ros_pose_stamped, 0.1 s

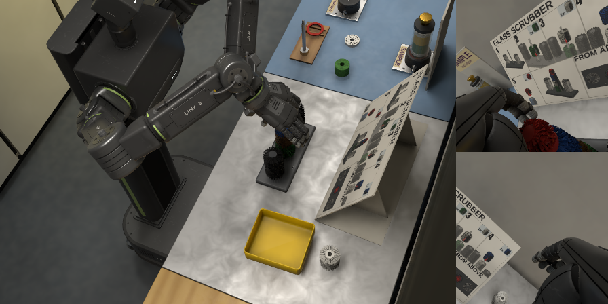R 554 -131 435, 0 0 -100, 100 0 0, 81, tips 13 -10 103, 18 89 104, 3 90 105, -11 90 102, -24 88 86. L 464 41 223, 0 0 -100, -80 -59 0, 51, tips 13 -7 105, 20 -71 106, 5 -71 105, -8 -34 54, -18 -32 49. Base. Camera 889 -799 1555, -32 43 -84, 90 42 -13
right_pose: {position: {x: 0.5539, y: -0.1314, z: 0.4350}, orientation: {x: -0.708, y: -0.707, z: 0.001, w: 0.001}}
right_gripper: {position: 0.0806}
right_thumb: {thumb_x: 0.0125, thumb_y: -0.0104, thumb_z: 0.1033}
right_index: {index_x: 0.0178, index_y: 0.0890, index_z: 0.1043}
right_middle: {middle_x: 0.0033, middle_y: 0.0896, middle_z: 0.1053}
right_ring: {ring_x: -0.0106, ring_y: 0.0899, ring_z: 0.1022}
right_little: {little_x: -0.0237, little_y: 0.0878, little_z: 0.0858}
left_pose: {position: {x: 0.4636, y: 0.0406, z: 0.2231}, orientation: {x: -0.893, y: 0.450, z: 0.000, w: 0.001}}
left_gripper: {position: 0.0514}
left_thumb: {thumb_x: 0.0128, thumb_y: -0.0072, thumb_z: 0.1047}
left_index: {index_x: 0.0199, index_y: -0.0715, index_z: 0.1056}
left_middle: {middle_x: 0.0050, middle_y: -0.0710, middle_z: 0.1051}
left_ring: {ring_x: -0.0084, ring_y: -0.0342, ring_z: 0.0536}
left_little: {little_x: -0.0178, little_y: -0.0324, little_z: 0.0489}
base: {forward: 0.0000, left: 0.0000, turn_left: 0.000}

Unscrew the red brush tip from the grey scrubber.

right_pose: {position: {x: 0.5538, y: -0.1315, z: 0.4351}, orientation: {x: -0.708, y: -0.707, z: 0.001, w: 0.001}}
left_pose: {position: {x: 0.4643, y: 0.0411, z: 0.2236}, orientation: {x: -0.830, y: 0.557, z: 0.001, w: 0.001}}
left_gripper: {position: 0.0519}
left_thumb: {thumb_x: 0.0127, thumb_y: -0.0066, thumb_z: 0.1047}
left_index: {index_x: 0.0199, index_y: -0.0716, index_z: 0.1056}
left_middle: {middle_x: 0.0049, middle_y: -0.0719, middle_z: 0.1051}
left_ring: {ring_x: -0.0085, ring_y: -0.0341, ring_z: 0.0543}
left_little: {little_x: -0.0177, little_y: -0.0324, little_z: 0.0493}
base: {forward: 0.0001, left: 0.0001, turn_left: 0.000}
